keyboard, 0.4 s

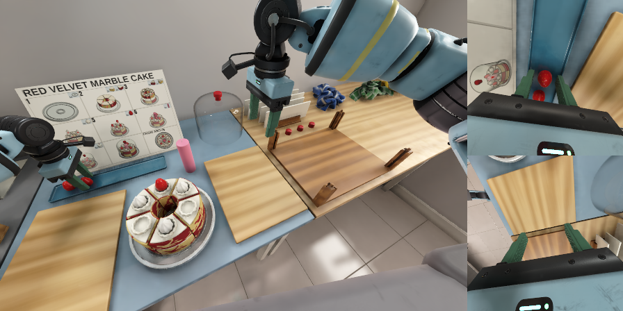R 73 236 345, -1 100 -1, -39 0 92, 75. L -498 437 301, 0 100 0, 36 0 -93, 43. Base. Camera 462, 0 72 69, 100 0 0

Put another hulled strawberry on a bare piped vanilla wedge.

L> d1 r3 x23
